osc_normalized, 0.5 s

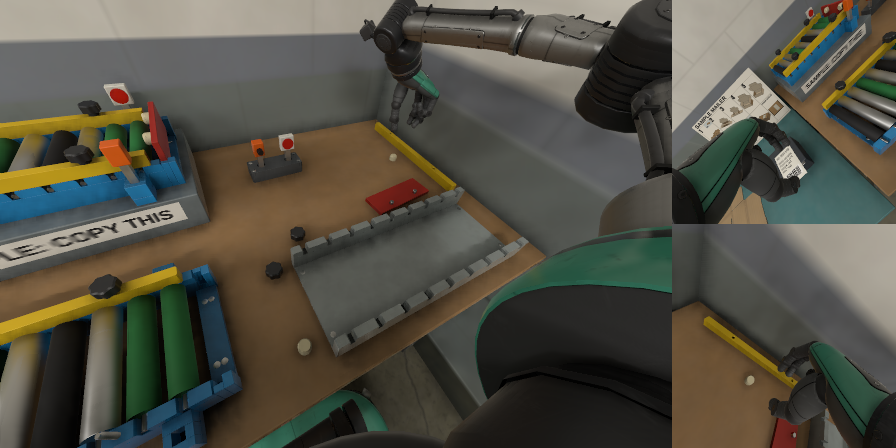R 577 -483 978, -1 -1 -100, 4 -100 1, 42, tips 15 19 124, 24 75 125, 6 75 125, -10 40 66, -22 39 60. L 274 559 1063, 1 0 -100, -98 19 -1, 46, tips 15 -16 124, 24 -78 126, 7 -77 125, -10 -40 66, -22 -39 59. Base. Head -28 40. Camera 149 -40 1250, 55 -36 -75, -46 -88 8

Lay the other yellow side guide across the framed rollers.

[0.078, -0.224, -0.140, -0.135, -0.008, -0.034, 0.55, 0.007, 0.085, -0.012, -0.006, -0.051, -0.006, 0.000, -0.052, -0.006, 0.001, 0.006, -0.012, 0.003, 0.001, -0.009, 0.000, 0.000, 0.000, 0.000, 0.000, 0.000, 0.05, 0.000, 0.000, 0.000, 0.000, 0.000, 0.000, 0.000, 0.000, 0.000, 0.000, 0.000, 0.000, 0.000, 0.000, 0.000, 0.000, 0.000, 0.000, 0.000, 0.000]
